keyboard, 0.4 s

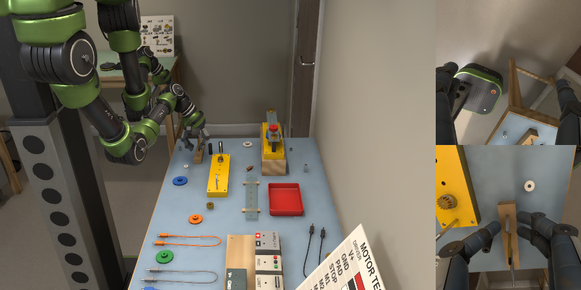R -128 775 1297, 0 100 0, -100 0 8, 20, tips 0 -18 145, 12 19 146, -12 18 146. L -296 737 1673, -1 100 -1, 96 1 26, 126, tips 0 75 145, 12 -74 147, -12 -74 147. Base. Camera 851, -3 51 86, 100 5 0

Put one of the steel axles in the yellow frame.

R> d2 f1 s1 x3 thumb 0 -2 2 index 0 0 2 middle 0 2 2
